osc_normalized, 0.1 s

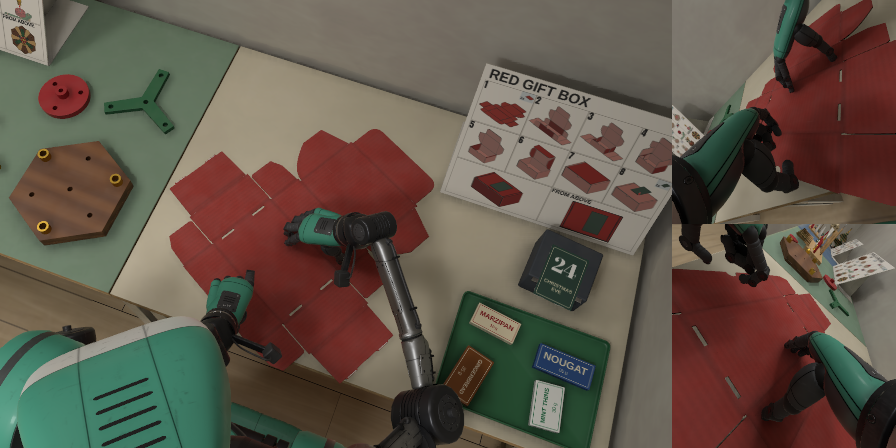R 524 -46 15, 2 2 -100, 4 100 2, 96, tips 15 -10 123, 21 106 124, 4 107 125, -13 107 122, -28 104 102. L 362 44 32, 12 11 -99, -98 -12 -13, 26, tips 16 -19 106, 17 -75 108, 6 -43 74, -10 -40 66, -22 -39 60. Base. Camera 91 -219 1226, 38 12 -92, 34 -94 2

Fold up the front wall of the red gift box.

[0.000, 0.000, 0.000, 0.000, 0.000, 0.000, -1.00, 0.000, 0.000, 0.000, 0.000, 0.000, 0.000, 0.000, 0.000, 0.000, 0.000, 0.000, 0.000, 0.000, 0.000, 0.000, 0.052, 0.074, 0.002, 0.001, 0.000, -0.108, 0.46, 0.000, 0.000, 0.000, 0.000, 0.000, 0.000, 0.000, 0.000, 0.000, 0.000, 0.000, 0.000, 0.000, 0.000, 0.000, 0.000, 0.000, 0.000]
